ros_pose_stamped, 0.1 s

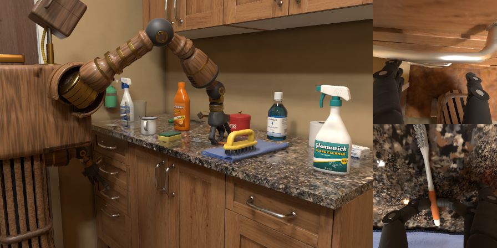R 587 -441 914, 13 5 -99, 94 31 14, 8, tips 0 -16 129, 23 87 141, 0 10 130, -23 87 141. L 352 237 593, 48 0 -88, 0 -100 0, 126, tips 0 76 145, 23 -74 147, 0 -74 147, -23 -74 147. Camera -391 -1399 1227, 63 76 -17, 77 -64 0
right_pose: {position: {x: 0.5867, y: -0.4408, z: 0.9138}, orientation: {x: 0.584, y: 0.809, z: 0.059, w: 0.039}}
right_gripper: {position: 0.0084}
right_thumb: {thumb_x: 0.0000, thumb_y: -0.0161, thumb_z: 0.1286}
right_index: {index_x: 0.0230, index_y: 0.0868, index_z: 0.1405}
right_middle: {middle_x: 0.0000, middle_y: 0.0100, middle_z: 0.1303}
right_ring: {ring_x: -0.0230, ring_y: 0.0867, ring_z: 0.1412}
left_pose: {position: {x: 0.3524, y: 0.2368, z: 0.5934}, orientation: {x: 0.969, y: 0.000, z: 0.247, w: 0.000}}
left_gripper: {position: 0.1261}
left_thumb: {thumb_x: 0.0000, thumb_y: 0.0758, thumb_z: 0.1449}
left_index: {index_x: 0.0230, index_y: -0.0741, index_z: 0.1465}
left_middle: {middle_x: 0.0000, middle_y: -0.0741, middle_z: 0.1465}
left_ring: {ring_x: -0.0230, ring_y: -0.0741, ring_z: 0.1465}

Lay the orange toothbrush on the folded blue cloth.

right_pose: {position: {x: 0.5868, y: -0.4412, z: 0.9374}, orientation: {x: 0.569, y: 0.816, z: 0.090, w: 0.045}}
right_gripper: {position: 0.0000}
right_thumb: {thumb_x: 0.0000, thumb_y: -0.0132, thumb_z: 0.1275}
right_index: {index_x: 0.0230, index_y: 0.0826, index_z: 0.1432}
right_middle: {middle_x: 0.0000, middle_y: 0.0048, middle_z: 0.1283}
right_ring: {ring_x: -0.0230, ring_y: 0.0853, ring_z: 0.1420}
left_pose: {position: {x: 0.3524, y: 0.2366, z: 0.5935}, orientation: {x: 0.969, y: 0.000, z: 0.247, w: 0.000}}
